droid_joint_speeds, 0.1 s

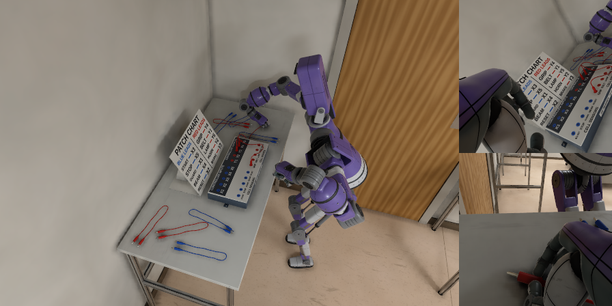R joints 91 69 -98 75 103 -103 -122, 292 -472 -1, -32 -34 -88, -73 69 0, 1, tips 18 34 106, 19 56 108, 7 44 65, -10 41 58. L joints 148 103 -73 106 134 -97 -27, 286 381 419, 16 -21 -96, -59 76 -27, 11, tips 17 -28 107, 17 -66 108, 7 -44 74, -10 -40 66. Torso joints 444. Base. Camera 462 1296 1466, 3 -71 -70, -100 -4 -1

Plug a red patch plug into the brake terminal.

[0.05, 0.06, 0.03, 0.08, 0.00, -0.06, 0.04, 1.00, 0.000, 0.000, 0.000, 0.000, 0.000, 0.000, 0.000, 0.010, -0.006, 0.000, 0.000, 0.000, 0.00, 0.00, 0.00, 0.00, 0.00, 0.00, 0.00, 0.88, 0.000, 0.000, 0.000, 0.000, 0.000, 0.000, 0.000, 0.000, 0.000, 0.000, 0.000, 0.000, 0.000, 0.000, 0.000, 0.00]
